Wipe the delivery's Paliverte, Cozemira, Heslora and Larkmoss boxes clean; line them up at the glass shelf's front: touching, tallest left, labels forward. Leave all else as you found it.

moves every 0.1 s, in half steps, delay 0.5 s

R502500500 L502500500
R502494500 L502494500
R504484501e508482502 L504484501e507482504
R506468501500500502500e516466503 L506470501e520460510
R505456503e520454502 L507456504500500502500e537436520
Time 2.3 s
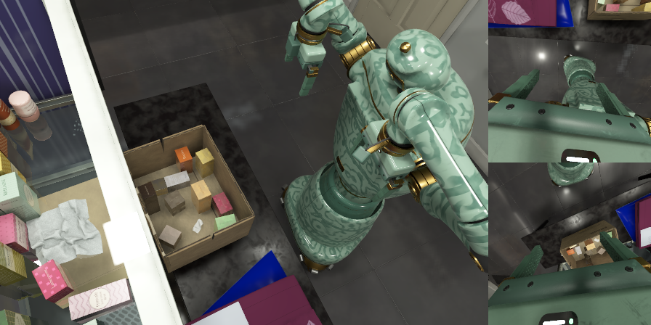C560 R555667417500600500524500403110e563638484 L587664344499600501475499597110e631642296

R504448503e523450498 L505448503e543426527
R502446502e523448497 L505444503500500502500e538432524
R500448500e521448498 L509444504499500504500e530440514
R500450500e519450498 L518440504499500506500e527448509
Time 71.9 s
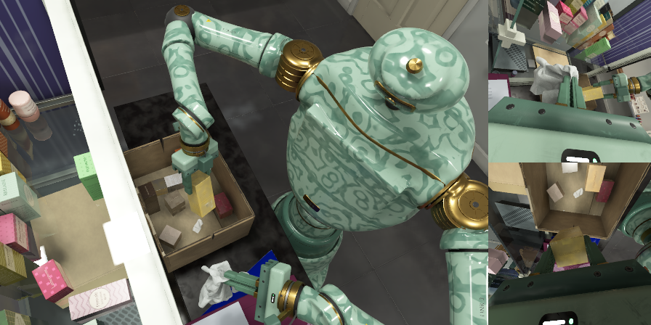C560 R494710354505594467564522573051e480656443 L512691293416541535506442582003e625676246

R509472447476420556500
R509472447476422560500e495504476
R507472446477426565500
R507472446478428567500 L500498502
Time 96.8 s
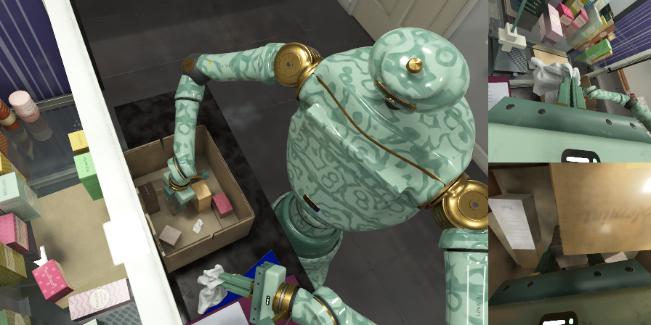C560 R474782373486599490560500420049e490693441 L509692292416541535506443582003e623677247

R500448502
R498418502
R498394500
R500378500
R500372500
R501370496500500500500
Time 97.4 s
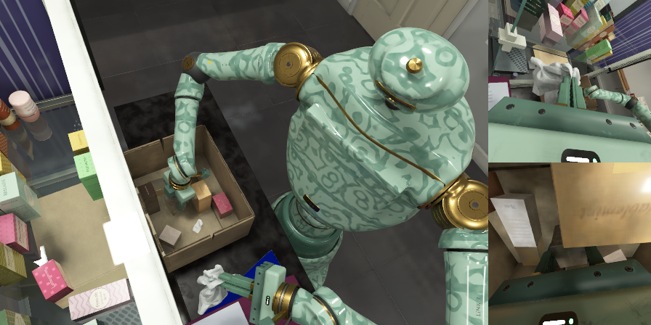C560 R474779373486599490560500420049e490692442 L509692292416541535506443582003e623677247

R505378485494500499500
R513386466486500497500
R525400438476498497500
R536412413468498498500e486488481
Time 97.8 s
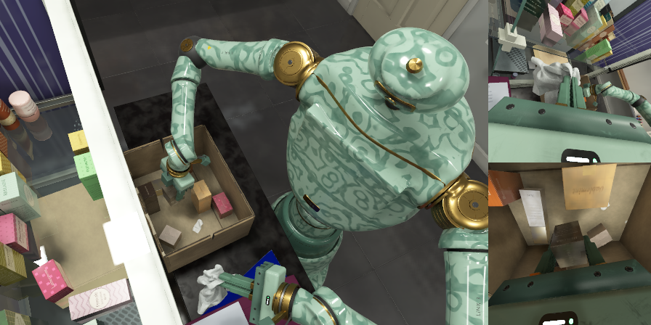C560 R474756373486598489560500420049e488683447 L509692292416541535506443582003e623677247

R543420398460498498500e485496473
R546422393458498498500
R548422393456496495500
R548420393456496495500 L502498502
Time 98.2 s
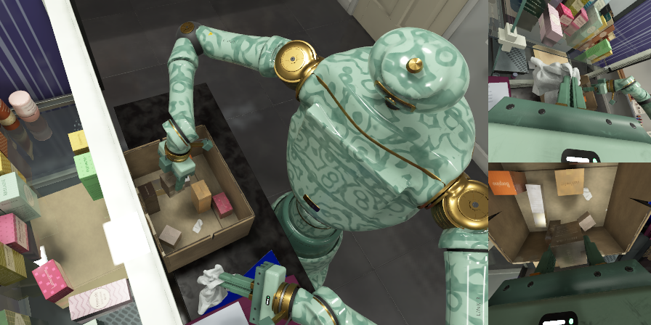C560 R476732369486598483560494420049e486673450 L509692292416541535506443582003e623677247

R548418393456496497500 L502492509
R548418393456498497500 L504484519502498502500
R547420399458498496500 L508474532501496506500
R543424407460496496500 L508470540500494508500
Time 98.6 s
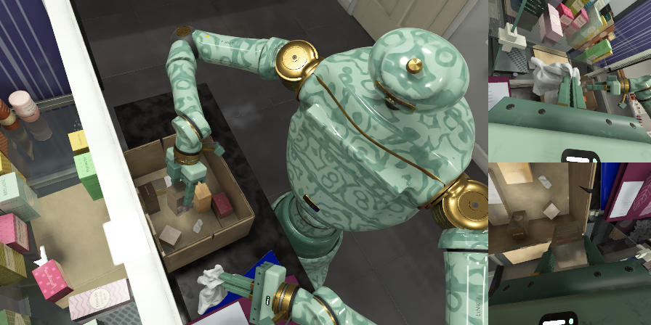C560 R484715348488589457561472426049e483672444 L509692292416541535506443582003e623677247

R533442429468496498500 L507470536
R522460451478498498500 L505478526501496504500
R511480476488500500500 L504488513
hold
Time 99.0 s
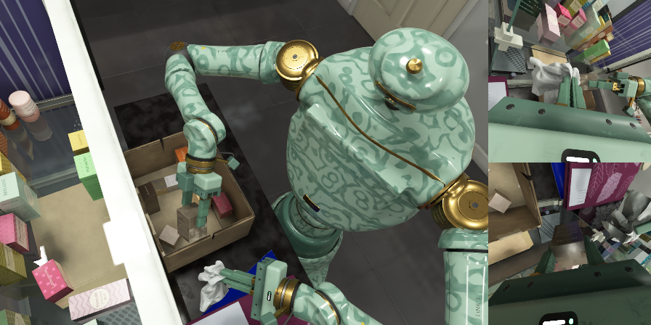C560 R494699326491573432562450439049e480676432 L510689295415540535506442582003e622677247

R502498500
hold
hold
hold
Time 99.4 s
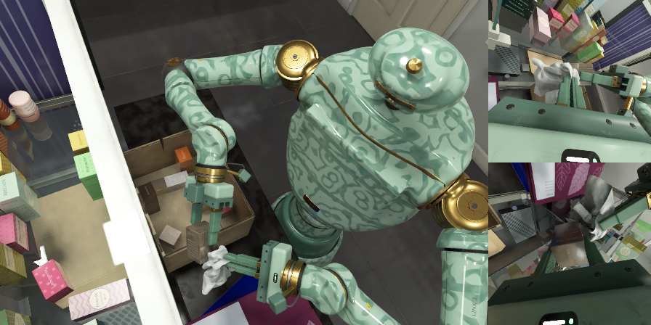C560 R500688312494558419562439451049e479680421 L511684301412536532506442582003e621680248

hold
hold
hold
hold
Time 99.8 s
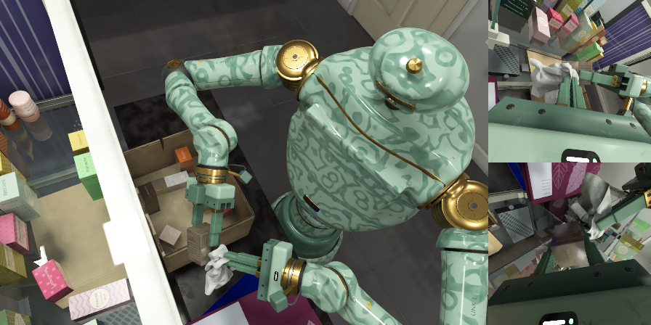C560 R500688312494557418562438452049e479680420 L511684301412536532506442581003e621680248

hold
hold
hold
hold
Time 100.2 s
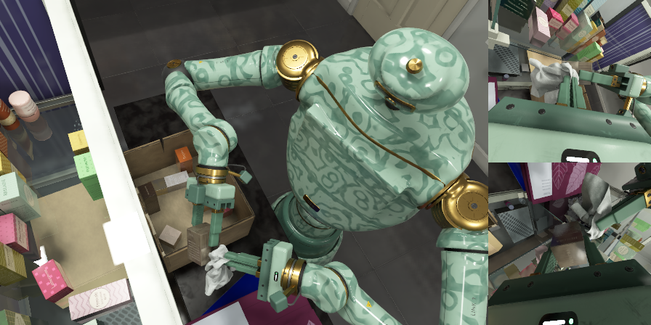C560 R500688312494557418562438452049e479680420 L511684301412536532506442581003e621680248

hold
hold
hold
hold
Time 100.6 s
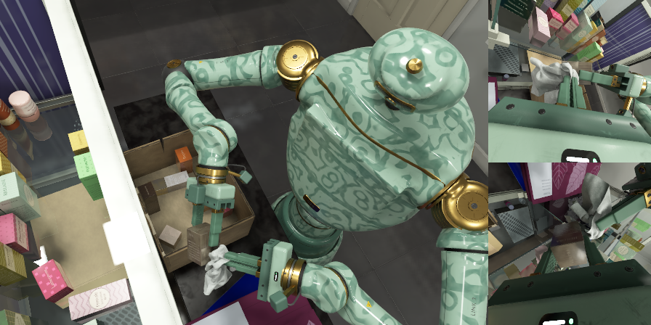C560 R500688312494557418562438452049e479680420 L511684301412536532506442581003e621680248

hold
L498500502
L488512510
L476524516
L476526518
L485520515
L494508509
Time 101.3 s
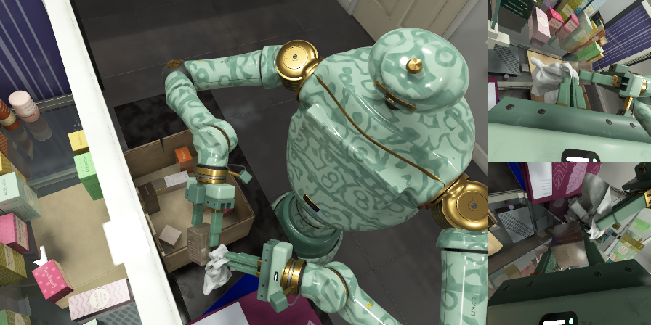C560 R500688312494557418562438452049e479680420 L511684301412536532506442581003e621680248

hold
hold
hold
hold
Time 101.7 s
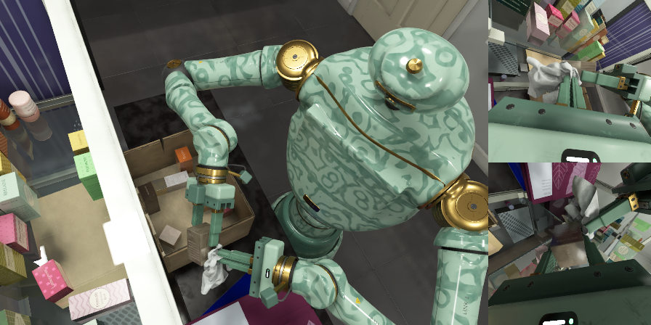C560 R500688312494557418562438452049e479680420 L507688304412536532506442581003e616684250

hold
hold
R504498499498498500500 L483492494
R504498499498496502500 L468484485
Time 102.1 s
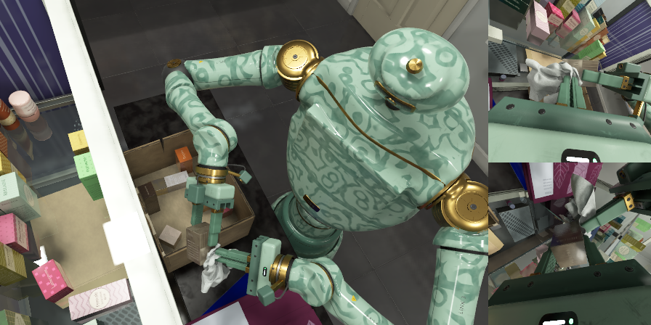C560 R499688312493558419563439451049e479680420 L507689305412536532506442582003e616685251

R504498499498494502500 L459478480
R504496499499494504500 L465480483
R506496499499494504500 L492494498
R508496500499494504500 L521510517
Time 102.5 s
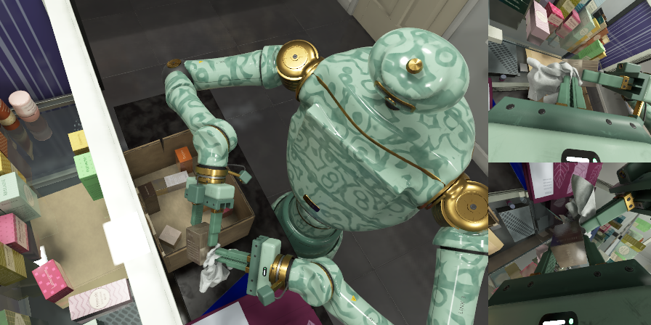C560 R499688312493558419563439451049e479680420 L507689305412536532506442582003e616685251

R506496499497494504500 L535520529
R504494499497496504500 L533520529
R502496498497496504500 L508506512
R502496498497496504500 L481488492
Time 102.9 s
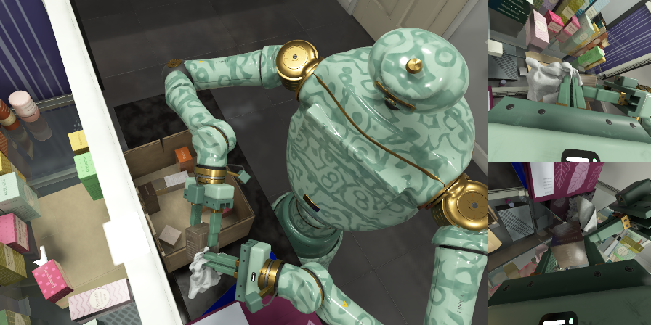C560 R499688312493558419565441452049e479680420 L500685301412536532506442581003e611681250

R504498499499496504500 L465478481
R506498499499494504500 L467478481
R506496499499494504500 L492494498
R506496499499494504500 L519510518
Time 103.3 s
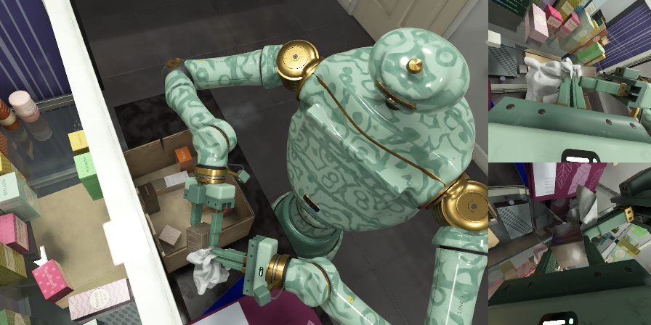C560 R499688312494558419568443454049e479680420 L505688305412536532506442582003e614684251

R506496499497494504500 L538516526
R504496499498492508500 L541512520
R502498498501482527500 L531502506502502500500
R500498500503468547500 L518492491504502501500
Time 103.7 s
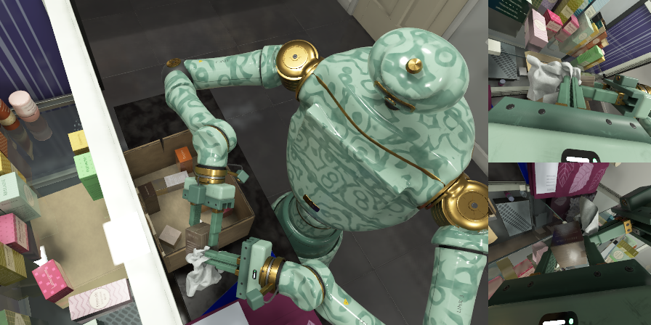C560 R499688312493558419571446455049e479680420 L500685302412536532506442581003e611681250

R500498500503452568500 L503494484505504503500e516484491
R500498502505440585500 L495500485509506504500
R500500502506434591500 L491506486512508502500
R500498500507436589500 L490506488512506502500
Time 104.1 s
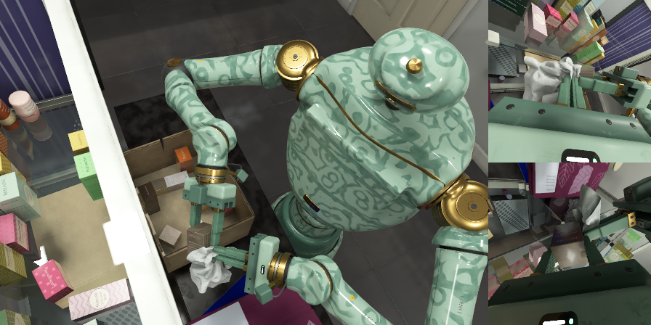C560 R500688312494557418575449459049e479679421 L506687305412536532506442582003e614684251

R500498500504450570500 L488510498507504504500
R502498502502466549500 L487512505504502503500
R504500503501480527500 L476500505
R504498499500490512500 L467484502
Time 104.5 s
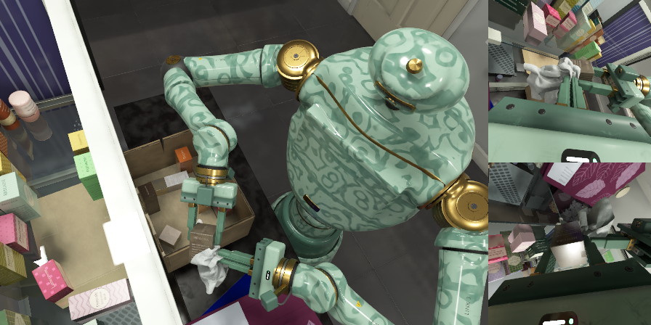C560 R500688312494557418599491486049e478677421 L508687303413533536509439579003e618682249

R505496497499494504500 L460474498
R504496499499494504500 L465474501
L494488511
R506496499497496504500 L522504521
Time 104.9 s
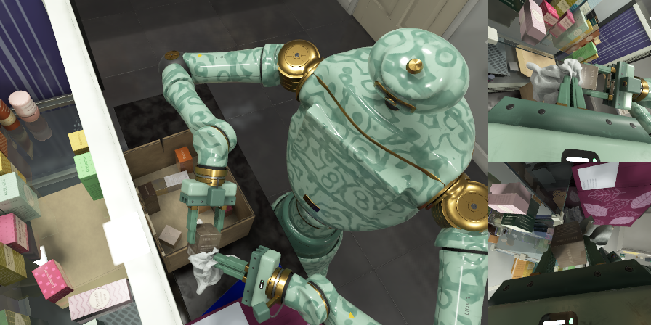C560 R499688312493558419588541522049e477674421 L505689302413529540513435575003e618682249

R507496497497496504500 L540514526
R505496497497496504500 L538516524
R503496496499496504500 L511500516
R502496498499496504500 L482482507
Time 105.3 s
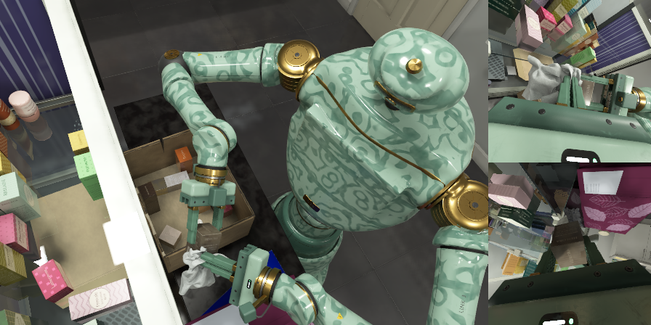C560 R499688312493558419584548527049e477673422 L498684301413529541513435575003e611679250

R504496499500496502500 L465470499
R504498499498496502500 L467472500
R507498497500496502500 L494488509
R506498499499496504500 L522508521
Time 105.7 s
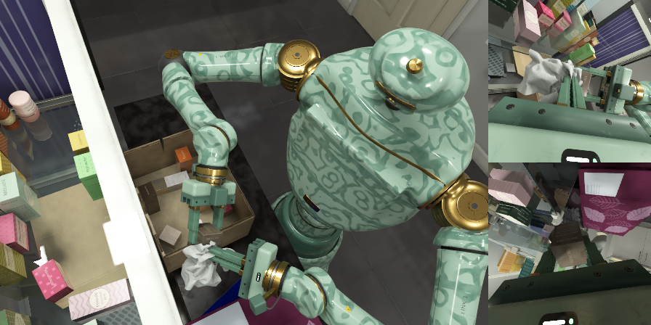C560 R500688312493558419581550529049e477673422 L504686305413529540513435575003e615682250

R507496497499496504500 L537518528
R504496499498494508500 L538518526
R502496498499482524500 L527508509498500500500
R502496498501466545500 L516498491496498497500
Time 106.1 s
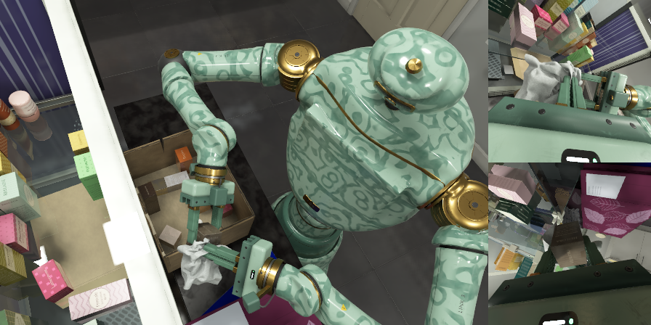C560 R499688312493557418579553531049e477673422 L500681305413529541513435575003e611679250

R500498500505450568500 L506498473493496496500
R500498500505440585500 L498504467491494496500
R500500502506436593500 L495508466488494498500
R502498502505438589500 L492510470488494498500
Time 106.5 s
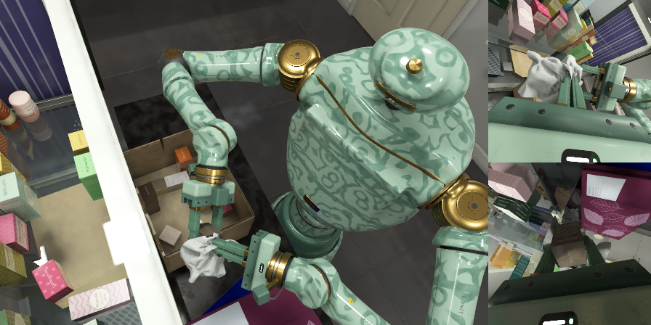C560 R500688312494557418575556534049e477673422 L506683309413529540513435575003e614683250

R502498500504450570500 L489516485493496496500
R502500500502464549500 L485520501496498497500
R500498500501480525500 L489514506
hold
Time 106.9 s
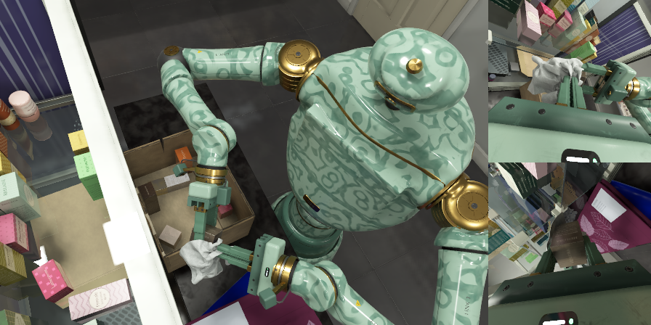C560 R500688312494557418529579554049e476670422 L507684304413532537510438578003e617681249

hold
R504498501498500500500
R502498500
hold
